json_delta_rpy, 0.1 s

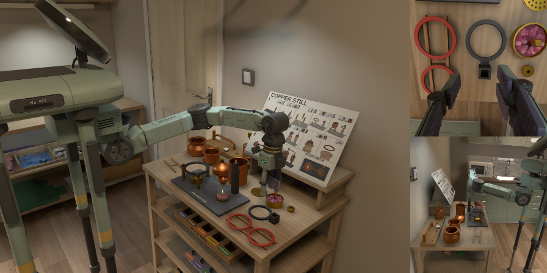R 616 -414 139, -1 1 -100, 100 5 -1, 48. Base. Camera -121 -1011 715, 56 74 -38, 80 -61 0

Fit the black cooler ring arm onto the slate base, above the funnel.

{"arm": {"position": {"x": 4.0, "y": -8.2, "z": -13.0}}}
